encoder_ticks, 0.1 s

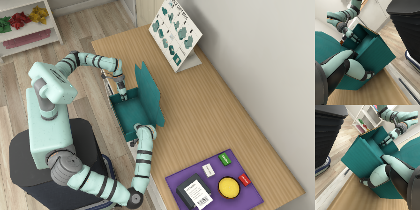R joints 59 45 -45 111 110 -85 -5, 426 -50 863, 0 0 -100, -10 99 0, 5, tips 12 23 104, 18 41 105, 3 41 106. L joints 31 60 -16 124 116 -88 -6, 401 190 877, 1 -6 -100, -15 99 -6, 5, tips 13 -29 104, 18 -46 105, 3 -47 105. Torso joints 193. Base. Camera 313 -709 2202, 17 51 -84, 95 -30 1
2716,2561,1533,3316,3301,1075,1993,5,12,23,104,18,41,105,3,41,106,2399,2735,1865,3458,3371,1042,1979,5,13,-29,104,18,-46,105,3,-47,105,193,0,0,2048

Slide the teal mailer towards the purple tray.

2728,2557,1533,3303,3298,1077,2006,0,12,34,101,17,38,103,4,35,103,2429,2731,1853,3420,3395,1025,1955,0,14,-38,101,17,-38,102,4,-43,104,193,0,0,2048
